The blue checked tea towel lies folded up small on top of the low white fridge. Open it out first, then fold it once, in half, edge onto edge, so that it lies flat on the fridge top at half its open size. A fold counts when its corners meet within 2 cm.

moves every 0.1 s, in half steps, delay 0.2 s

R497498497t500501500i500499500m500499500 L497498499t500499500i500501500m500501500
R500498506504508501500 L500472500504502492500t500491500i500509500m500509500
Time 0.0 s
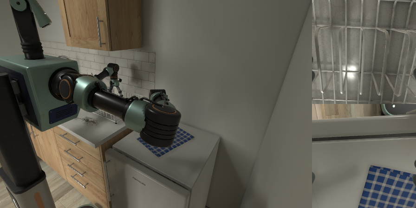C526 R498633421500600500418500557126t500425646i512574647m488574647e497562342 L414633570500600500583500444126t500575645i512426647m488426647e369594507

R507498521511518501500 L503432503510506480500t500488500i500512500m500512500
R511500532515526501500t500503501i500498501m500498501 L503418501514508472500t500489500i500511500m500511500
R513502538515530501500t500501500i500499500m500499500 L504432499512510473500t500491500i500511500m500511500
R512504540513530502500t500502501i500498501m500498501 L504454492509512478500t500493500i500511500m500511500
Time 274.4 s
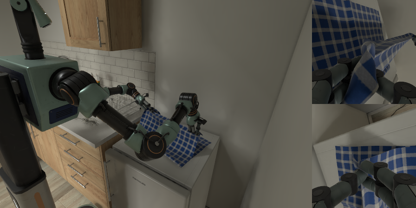C526 R556635444535591522432541439000t500495645i512504648m488504647e490603369 L490638513570555455522423440000t500501644i512493648m488497647e387594489

hold
R499496498
hold
hold
hold
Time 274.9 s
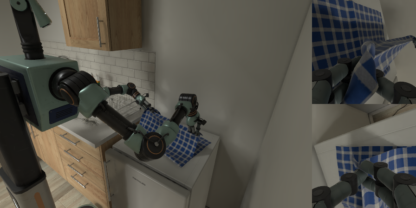C526 R556636444535591522432541439000t500495645i512504648m488504647e490603369 L490638513570556456524423441000t500501644i512493648m488497647e388593489

hold
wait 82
R504506505502504495500 L498500505501496502500
R509518514504506488500 L501502510501492502500
R513524519502506487500 L503502514501490502500
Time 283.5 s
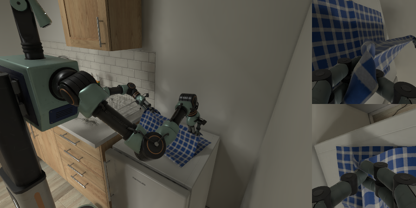C526 R556636444536591522432542439000t500495645i512504648m488504647e490603369 L491639513570556456525423441000t500501644i512493648m488497647e388593489

R513524521500506487500 L503502516501488504500
R513522521500506487500 L503502516501488504500
R515522518499506485500 L505502513501488504500
R515522518497506484500 L503502514501488502500
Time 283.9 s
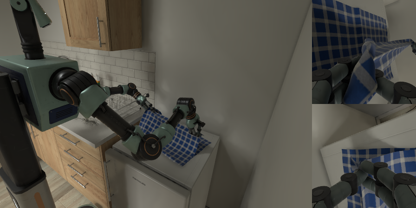C526 R559641449544587522434548443000t500495645i512504648m488504647e486608374 L493640516572558462531424443000t500501644i512493648m488497647e388592489

R514522516497504486500 L502502512501490502500
R508512510497502491500 L497500510501494502500
hold
R499498496 L492496503
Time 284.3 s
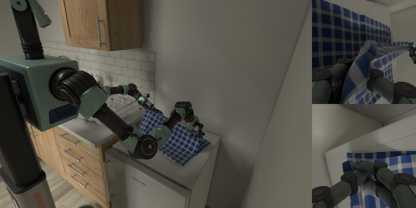C526 R563646453552583520437553444000t500495645i512504648m488504647e482613381 L495641518574559467537424446000t500501644i512493648m488497647e389590490

hold
hold
hold
hold
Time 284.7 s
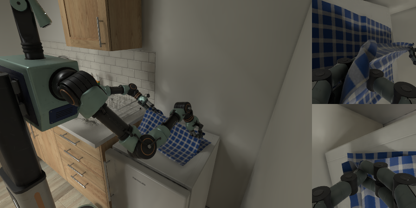C526 R563647453553582519437554444000t500495645i512504648m488504647e481613382 L495641519574559467537424446000t500501644i512493648m488497647e390589490

hold
hold
hold
L492494501500500500500
hold
L492496503
L492496503
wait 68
Lt500480488i500521489m500516491
Lt500493494i500510493m500505495
Lt500513500i500491498m500489499
Lt500526501i500484498m500475500
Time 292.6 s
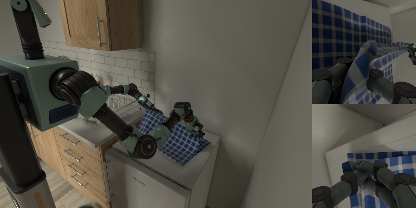C526 R563647453553582519437554444000t500495645i512504648m488504647e481613382 L495641519574559467537424446000t500501644i512493648m488497647e390589490

Lt500526502i500480499m500475501
Lt500521501i500482501m500480501
Lt500510500i500490500m500491500
Lt500504500m500497500
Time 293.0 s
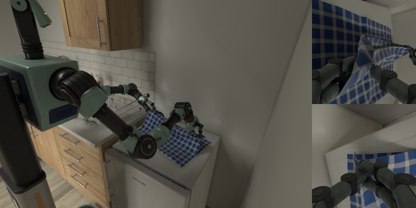C526 R563647453554582519437554444000t500495645i512504648m488504647e481613382 L495641519574559468537424446024t500521645i512481646m488479646e389589491

Li500499500
hold
R498498501501502502500 L495496498500498500500
R503502501498510513500 L499492504498492501500
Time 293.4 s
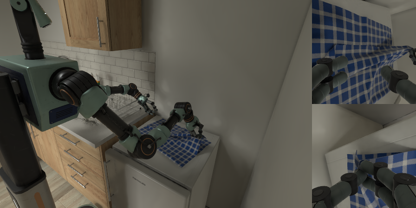C526 R563647453554582519437554444000t500495645i512504648m488504647e481613382 L495641519574559467537424446043t500531645i512471646m488470647e389589491

R508506504494518525500 L502488512497486499500
R510510509495518527500 L505488520496482499500
R510516509495514521500 L507492525496480499500
R511522509492512509500 L508494535497476499500
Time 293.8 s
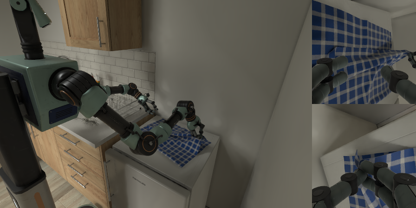C526 R564647453549586515431549446000t500495645i512504648m488504647e483611388 L495641520575559470540424448043t500531645i512471647m488470647e389590490

R511528509489508499500 L504496543501472502500
R511532509488506496500 L502492550501468504500
R509530508490504495500 L500490551502468506500
R506526506492502494500 L495486546503474503500
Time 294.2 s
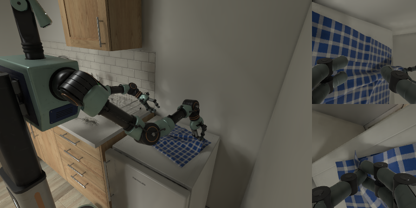C526 R567653455539592505420537452000t500494646i512504648m488503647e485608399 L498640529579559483549423458043t500531645i512471647m488470647e389589490

R506518504492502496500 L490478537508480497500
R503516503493502498500 L484468533512488492500
R501510502493500498500 L481460525516496486500
R498506501 L478448522518500483500
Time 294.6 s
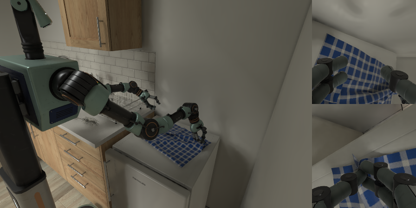C526 R570660457541591498420535451000t500494646i512504648m488503647e484606406 L498637540580560500557425467043t500531645i512471647m488470647e389590490

R498502501497502499500 L474442517518502483500
L472438510521508482500
L470444504523514481500
L467448503526516483500
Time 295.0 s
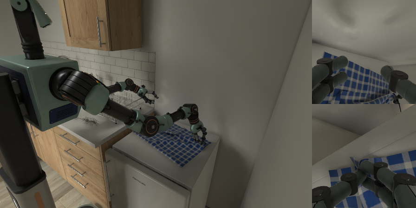C526 R570662457542591494420534450000t500494646i512504648m488503647e484604409 L495627545586551508549424458043t500531645i512471647m488470647e385599486

L466448505528516482500
L466448505526518483500
L468450505524518483500
L480470503513510489500
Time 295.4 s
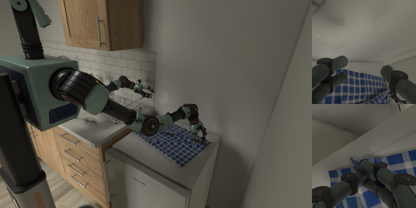C526 R570662457542591494420534451000t500494646i512504648m488503647e484604409 L489616546592539507535428440043t500531645i512471647m488470647e380605485

hold
hold
hold
hold
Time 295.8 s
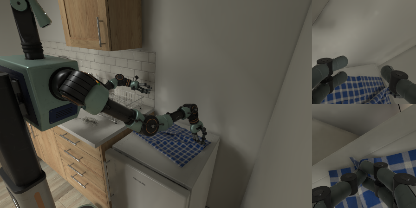C526 R570662457542591494420534450000t500494646i512504648m488503647e484604409 L485609547595531503524433430043t500531645i512471647m488470647e377607486

hold
hold
hold
hold
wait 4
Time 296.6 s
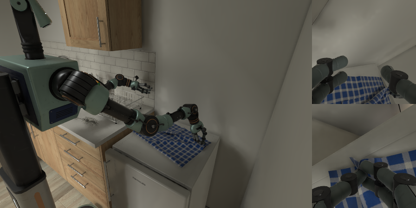C526 R570662457542591494420534451000t500494646i512503648m488504647e484604409 L485610547595531503524432430043t500531645i512471647m488470647e377607486

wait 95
R483490487505494496500
R466486476509490495500
R451496468510488499500
R445508470510488505500
R447522476509490508500
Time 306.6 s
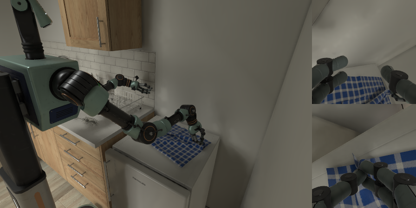C526 R567661455544590498423537449000t500494646i512503648m488504647e482609402 L485610547595531503524432430043t500531645i512471647m488470647e377607486

R454528482507492508500
R464526489504492507500
R473522490503494503500
R483510493503496501500
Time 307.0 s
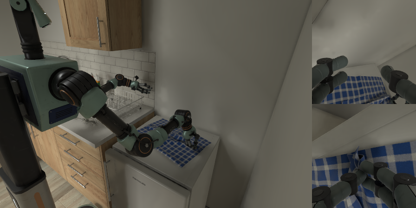C526 R557665450540591507425538445000t500494646i512503648m488504647e478616388 L485609547595531503524432430043t500531645i512471647m488470647e377607486

R492502496
hold
hold
hold
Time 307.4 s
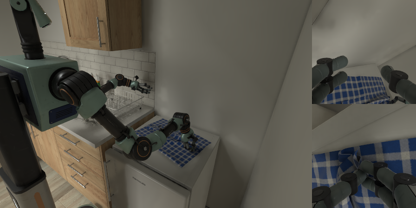C526 R554668449538592510426537444000t500494646i512503648m488504647e477617384 L485609547595531503524432430043t500531645i512471647m488470647e377607486

hold
Rt500520488i500483490m500485492
Rt500504495i500498496m500499497
Rt500486499i500515498m500515499
Rt500480500i500516499m500517500
Rt500478501i500522500m500522501
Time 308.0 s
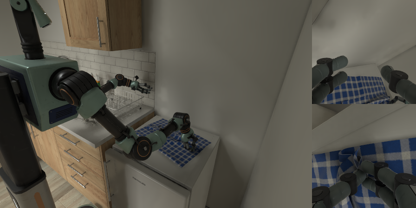C526 R554668449538592510426537444000t500493645i512505647m488505646e477617384 L485609547595531503524432430043t500531645i512471647m488470647e377607486

Rt500488501i500514501m500513501
Rt500496500i500507500
Rm500501500
Rt500501500
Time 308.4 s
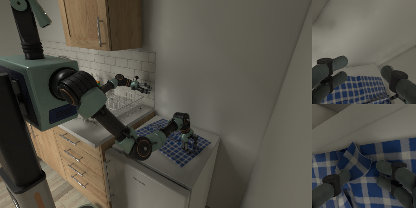C526 R554668449538592510426537444035t500473645i512525647m488525647e477617384 L485610547595531503524432430043t500531645i512471647m488470647e377607486

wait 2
R496466499 L489474517506498500500
R497434499500502500500 L482452534513494500500
R499420498500506506500 L476440542515494499500
R500428500500512513500 L476446540512494498500
R503432501498520518500 L476444542512494498500
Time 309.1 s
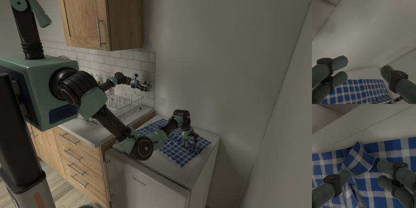C526 R554662449538592510426537444034t500474645i512525646m488525647e478616383 L484605551595530506525436428043t500531645i512471647m488470647e377606488

R505436502497524522500 L478444541513494500500
R507440502498524524500 L480444541515494499500
R507442502500524523500 L478444541515492499500
R511442501500526523500 L478442541515492499500
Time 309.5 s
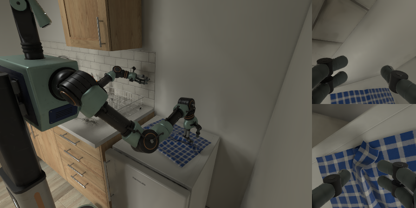C526 R554648449528596505415527454034t500474645i512525646m488525647e485610389 L479593560595529513528442423043t500531645i512471647m488470647e376602494

R511446502498526526500 L478442539514494497500
R514452504498526524500 L478444539514494497500
R512458504499524522500 L478446539513494500500
R505474502500514513500 L485468524506496500500
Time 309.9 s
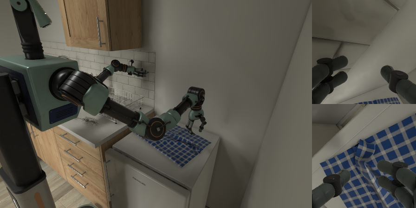C526 R556638449513599502406513468034t500474645i512525646m488525647e492600398 L476583568594527520531449420043t500531645i512471647m488470647e375598499

L492484507
R497496497
R497496497500500500500
hold
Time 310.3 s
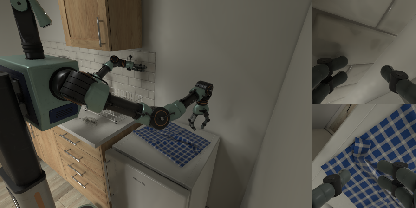C526 R559631450500600501402500482034t500474645i512525646m488525647e495592404 L473575575594525524533455417043t500531645i512471647m488470647e375594502

hold
hold
hold
R495502498 L497502499
R495514498e500512506 L497512499e501512502
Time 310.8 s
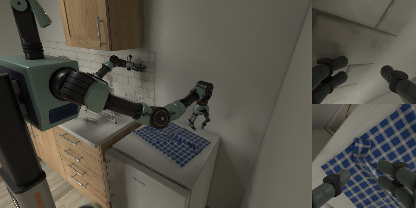C526 R559631450500600501402500482034t500474645i512525646m488525647e495591404 L473575575594525524534455417043t500531645i512471647m488470647e375594502

R497528499e500528506 L496528499e501530502
R497542499e501540508 L496544499e501542502
R498550501e498544507 L496552499e500546500
R496550499e498544505 L497550499e500544500
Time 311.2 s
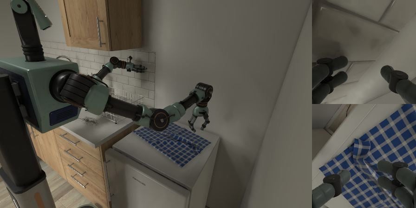C526 R558635450500600501402500482034t500474645i512525646m488525647e495595404 L473578574594525524533455417043t500531645i512471647m488470647e375598502

R495544498e499542504 L497544499e500542500
R497538497e500540506 L495540498e501540502
R497540499e500540506 L495542498e501542502
R497540499e501538508 L496540499e501540502
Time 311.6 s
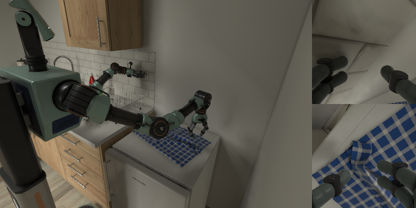C526 R558646450500600500402500482034t500474645i512525646m488525647e495605404 L473589575594525524533455417043t500531645i512471647m488470647e374607502

R496536499e500538506 L498538501e503538501
R496524499e503534508 L497526499e504532505
R497510499
L495498498
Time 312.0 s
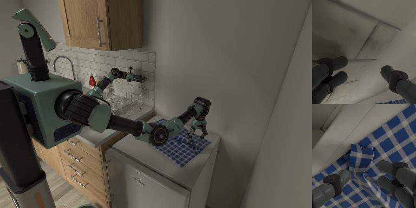C526 R558655450500600500402500482034t500474645i512525646m488525647e495614404 L473598575594525524534455417043t500531645i512471647m488470647e374617502

L496496499502500499500
R495498498 L496500499
R496498499
R497498499500502500500t500503500i500497500m500497500
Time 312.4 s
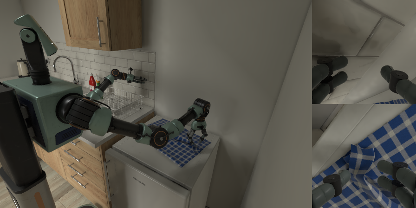C526 R559656450500600501402500482034t500474645i512525646m488525647e495616404 L473600575594525525533455417043t500531645i512471647m488470647e375619502

R499502498500516500500t500505499i500496499m500496499
R502506495501530502500t500502500i500498500m500497500
R504510492501536502500t500506499i500496499m500495499
R506508492501536502500t500512496i500491497m500490497
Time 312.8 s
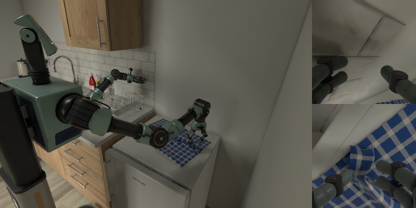C526 R559657450500600501401500489029t500477645i512523646m488523646e495616404 L473600575594525525534455417043t500531645i512471647m488470647e375619502

R505510490501538502500t500502500i500498500m500498500
R506508492501536502500t500496501i500502501m500503501
R506508492501538504500t500492503
R504506492501536504500
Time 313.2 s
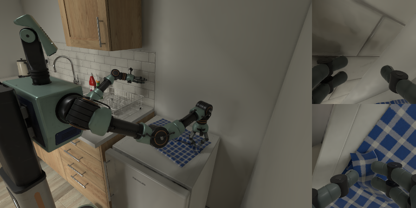C526 R560659449498600501401498513015t500485643i512517644m488516645e496615404 L473600575594524525533455417043t500531645i512471647m488470647e375619502

R504508492501538502500
R504510492501538502500
R506508492501536502500
R504508492501536502500
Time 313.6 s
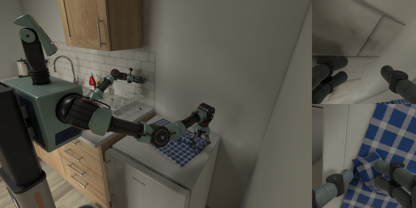C526 R562662447496600503410495543027t500477646i512521646m488522646e497614404 L473600575594524525533455417043t500531645i512471647m488470647e375619502

R504508492501536502500
R504508492501534502500
R500504494501522502500
hold
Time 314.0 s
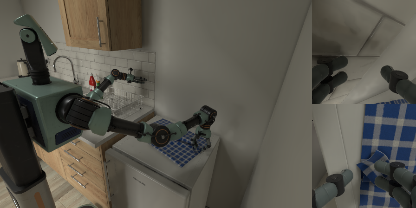C526 R564664445495600504424493565027t500477646i512521646m488522646e497613403 L473600575594524525533455417043t500531645i512471647m488470647e375619502

hold
hold
R496510501
R497524503
R496524501
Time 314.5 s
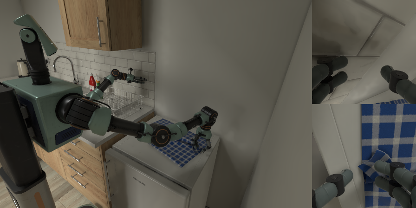C526 R564665445495600505429493570027t500477646i512521646m488522646e498613403 L473600575594524525533455417043t500531645i512471647m488470647e375619502

R496516499
R496508499
R496504499
hold
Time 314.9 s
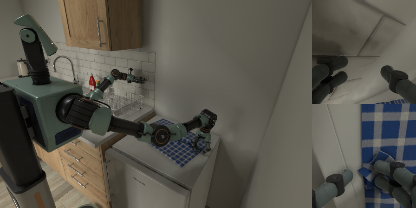C526 R564670446495600505429493570027t500477646i512521646m488522646e497613404 L473600575594525525534455417043t500531645i512471647m488470647e375619502

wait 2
Ri500501501
Rt500505500i500497501m500496501
Ri500496501m500496501
Rt500506500i500495500m500495500
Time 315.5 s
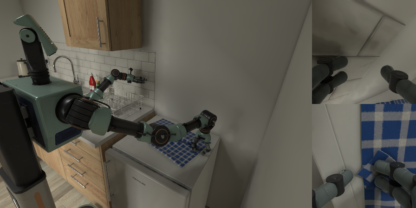C526 R564671446495600505429493570027t500477646i512521646m488522646e497613404 L473600575594524525533455417043t500531645i512471647m488470647e375619502

Rt500506500i500494500m500494500
Rt500505500i500494500m500493500
Rt500506500i500494500
Rt500506500i500494500m500493500
